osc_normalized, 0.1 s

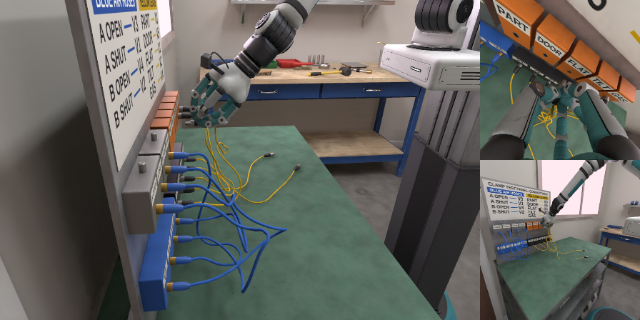R 738 305 281, 67 7 -74, -13 -97 -21, 3, tips 0 -8 142, 9 -3 143, 4 6 142, -4 13 144, -11 -9 144. Base. Camera 638 1001 520, 1 -90 -45, -100 -1 1

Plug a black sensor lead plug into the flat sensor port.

[0.014, 0.001, -0.001, 0.000, 0.000, 0.000, 1.00, 0.000, 0.000, 0.000, 0.000, 0.000, 0.000, 0.000, 0.000, 0.000, 0.000, 0.000, 0.000, 0.000, 0.000, 0.000, 0.000, 0.000, 0.000]
